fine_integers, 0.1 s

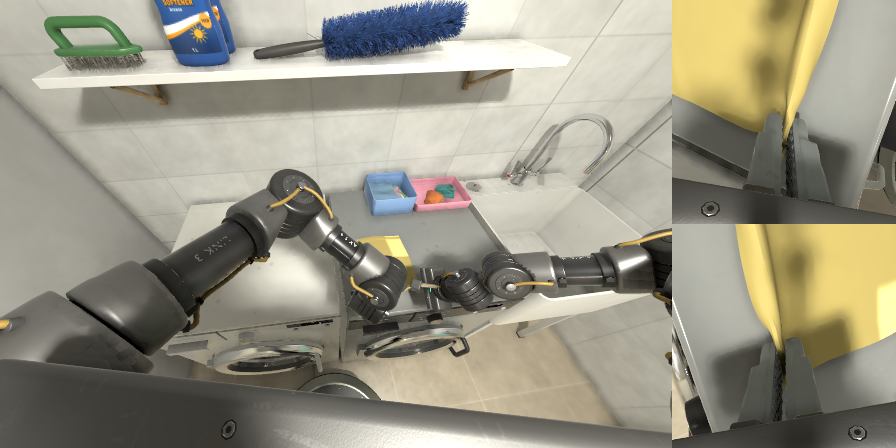R 450 -214 343, 41 28 -87, 86 19 47, 5. L 419 -67 343, 49 -8 -87, -86 -19 -47, 5. Base. Head 5 50. Camera 126 5 1006, 64 6 -76, 9 -100 0
45025,-21449,34288,17623,22973,7317,527,41908,-6686,34338,-21446,18128,-6393,546,0,0,0,889,8713

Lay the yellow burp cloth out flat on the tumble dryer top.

43971,-21645,33689,17620,22974,7325,2027,40878,-6861,33646,-21448,18127,-6393,668,-1,0,1,885,8714
